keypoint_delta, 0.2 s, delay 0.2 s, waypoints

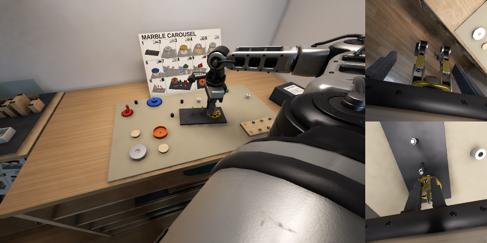R 117 375 443, 1 100 0, -7 0 100, 18. L -288 116 21, 0 100 0, 70 0 72, 110. Base. Head -46 46. Camera 1230, 0 72 70, 100 0 0

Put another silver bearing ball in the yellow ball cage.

R517455495494500500505499500 L500500500 B500500500 E502500
